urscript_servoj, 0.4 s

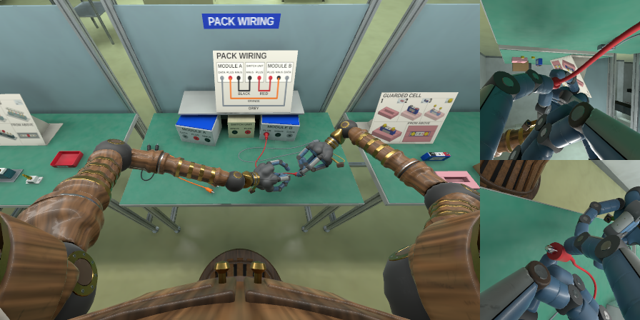R joints 66 62 -100 80 116 -93 -42, 538 -289 125, -46 67 -58, 63 71 32, 0, tips 0 35 114, 21 0 181, 0 -8 139, -14 -5 181. L joints 30 64 -125 112 -22 -27 38, 521 -220 135, 33 -85 -41, 55 53 -65, 0, tips 0 -35 115, 25 0 179, 0 7 140, -25 0 179. Torso joints 496. Base. Head 0 56. Camera 108 -2 878, 56 0 -83, 0 -100 0
servoj([1.1457, 1.0836, -1.7522, 1.4017, 2.0187, -1.6222, -0.7341]) # right
rq_move(255) # right
set_thumb([0.000, 0.035, 0.114]) # right
set_index([0.021, 0.000, 0.181]) # right
set_middle([0.000, -0.008, 0.139]) # right
set_ring([-0.014, -0.005, 0.181]) # right
servoj([0.5248, 1.1121, -2.1765, 1.9540, -0.3796, -0.4697, 0.6650]) # left
rq_move(255) # left
set_thumb([0.000, -0.035, 0.115]) # left
set_index([0.025, 0.000, 0.179]) # left
set_middle([0.000, 0.007, 0.140]) # left
set_ring([-0.025, 0.000, 0.179]) # left
set_torso([0.496])
set_base([0.000, 0.000, 0.0000])
set_head([0.0010, 0.9784])

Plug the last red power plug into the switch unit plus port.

set_thumb([0.000, 0.034, 0.121]) # right
set_index([0.014, -0.001, 0.177]) # right
set_middle([0.000, -0.016, 0.127]) # right
set_ring([-0.007, -0.004, 0.178]) # right
servoj([0.5020, 1.0339, -2.1105, 1.8050, -0.4592, -0.2532, 0.6678]) # left
set_thumb([0.000, -0.035, 0.122]) # left
set_index([0.024, 0.000, 0.180]) # left
set_middle([0.000, 0.015, 0.127]) # left
set_ring([-0.024, 0.000, 0.180]) # left
